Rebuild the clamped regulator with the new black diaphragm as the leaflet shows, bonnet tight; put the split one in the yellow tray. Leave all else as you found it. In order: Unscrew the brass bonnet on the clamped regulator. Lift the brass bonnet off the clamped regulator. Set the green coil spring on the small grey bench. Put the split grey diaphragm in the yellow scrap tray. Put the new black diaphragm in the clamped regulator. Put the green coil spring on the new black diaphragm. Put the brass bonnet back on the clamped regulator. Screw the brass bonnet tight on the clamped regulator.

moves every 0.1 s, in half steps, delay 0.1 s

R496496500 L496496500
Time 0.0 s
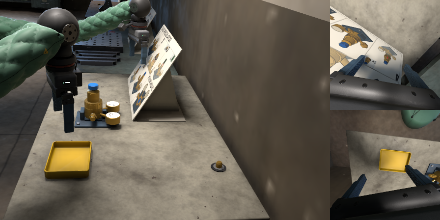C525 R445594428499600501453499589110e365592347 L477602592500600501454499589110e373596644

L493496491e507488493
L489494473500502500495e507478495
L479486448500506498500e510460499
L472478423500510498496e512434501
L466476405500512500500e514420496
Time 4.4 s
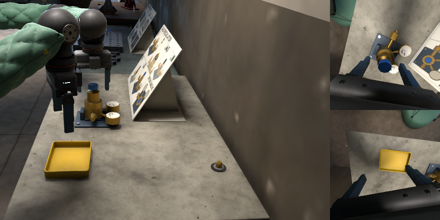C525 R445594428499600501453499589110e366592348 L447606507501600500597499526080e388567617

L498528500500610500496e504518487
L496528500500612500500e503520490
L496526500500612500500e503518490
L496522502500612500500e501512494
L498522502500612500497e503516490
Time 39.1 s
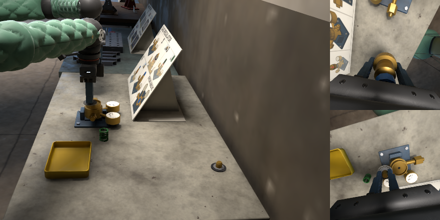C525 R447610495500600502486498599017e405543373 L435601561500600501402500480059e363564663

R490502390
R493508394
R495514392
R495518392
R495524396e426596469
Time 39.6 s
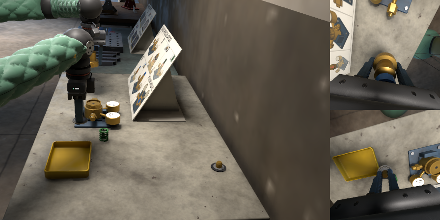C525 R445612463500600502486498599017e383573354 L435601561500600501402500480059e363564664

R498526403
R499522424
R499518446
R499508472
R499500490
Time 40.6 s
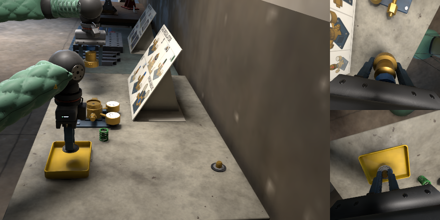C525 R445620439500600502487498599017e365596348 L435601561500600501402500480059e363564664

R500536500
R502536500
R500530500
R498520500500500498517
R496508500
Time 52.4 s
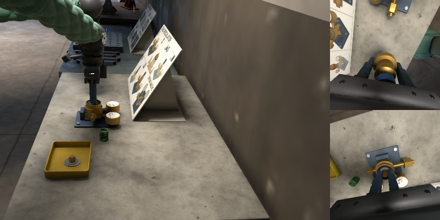C525 R447615506500600501486499599017e410505398 L435601561500600501402500480059e363564663

hold
R496498500500500500515
hold
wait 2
R498494500
R496486502
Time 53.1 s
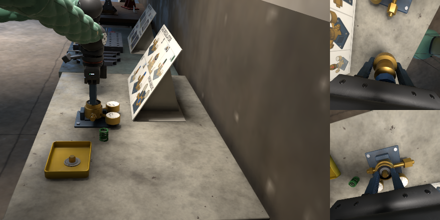C525 R447615506500600501486499599032e410505398 L435601561500600501402500480059e363564663

R496474500500500500505
R504466483
R515464462500500500509
R529478438
R535496423500500500504
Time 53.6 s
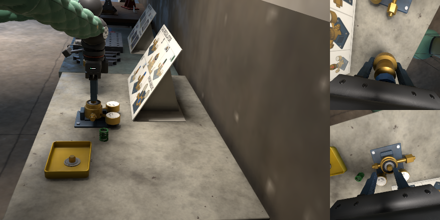C525 R450609501500600502486498599046e406506393 L435601561500600501402500480059e363564663

R538510415
R536520417
R533532423
R526538436
R518532451
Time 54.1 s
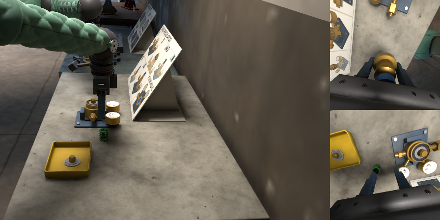C525 R460615480500600502486498599050e399520376 L435601561500600501402500480059e363564663

R510520467e503526492
R504508483498500498500e508512501
hold
hold
hold
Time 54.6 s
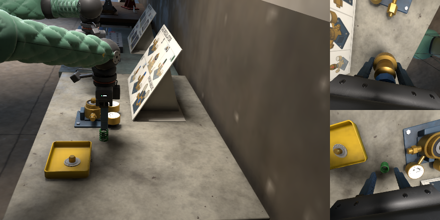C525 R462619474500600501486499599050e397527372 L435601561500600501402500480059e363564664

R496506500500500500503
R496518500500500500496
R496532500
R496536500500500500491
R496530500
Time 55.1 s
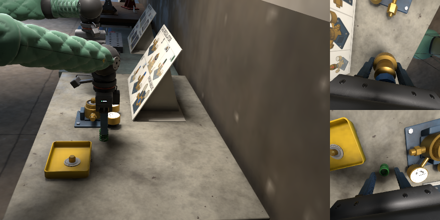C525 R462624474500600501486499599044e399527372 L435601561500600501402500480059e363564663

R496522500
R496508500
hold
hold
R498496500500500500469
hold
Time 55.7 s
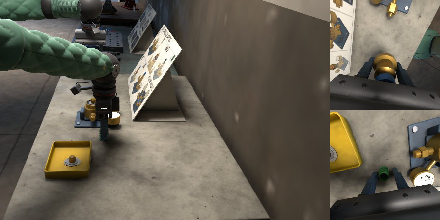C525 R462629475500600501486499599044e400528373 L435601561500600501402500480059e363564664

hold
hold
R496496499
hold
hold
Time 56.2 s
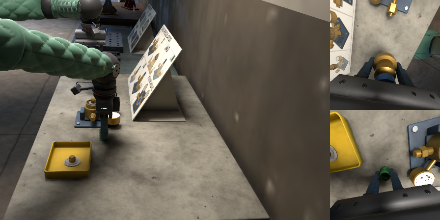C525 R462629474500600501486499599028e400528374 L435601561500600501402500480059e363564663

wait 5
R498482498
R498466498
R496442499
R494424501
R489412511
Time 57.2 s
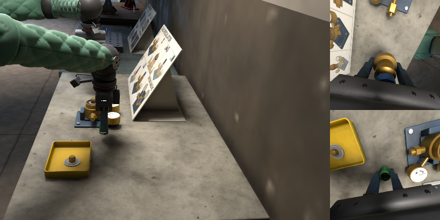C525 R462621474500600501486499599028e398527372 L435601561500600501402500480059e363564664

R485412526
R474434552
R465466573
R462488585
R459496590
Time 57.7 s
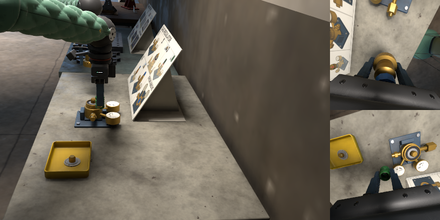C525 R456606486500600501486499599028e398516378 L435601561500600501402500480059e363564664

R460498582
R462496571e536468566
R470496552e530482551
R478496535
R490496517
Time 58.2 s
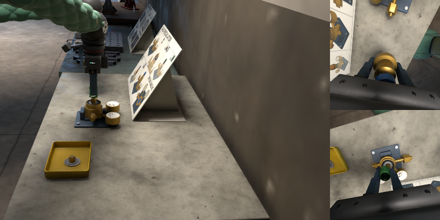C525 R448606504500600501486499599028e406504394 L435601561500600501402500480059e363564663

hold
hold
hold
R498504500
R498512502
R498518502
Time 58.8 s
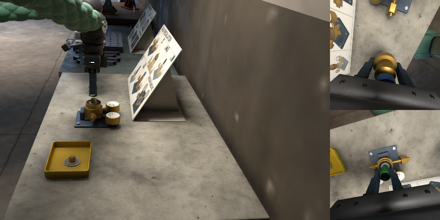C525 R448606506500600501486499599028e407503396 L435601561500600501402500480059e363564663

R498518500
R498516500
R498514500
hold
R496500502
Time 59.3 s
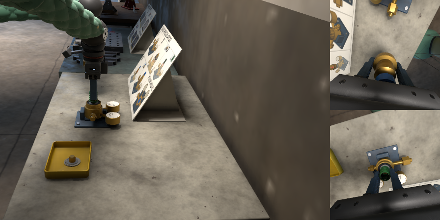C525 R448612506500600501486499599028e409504398 L435601561500600501402500480059e363564663

hold
hold
R498496500500500500516
hold
hold
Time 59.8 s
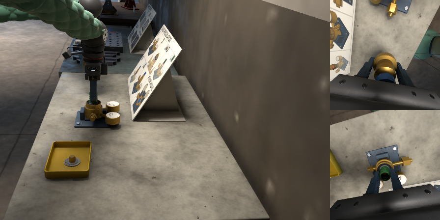C525 R448612506500600501486499599029e409504398 L435601561500600501402500480059e363564663

hold
R496494500
R496482500
R498466496
R498448484
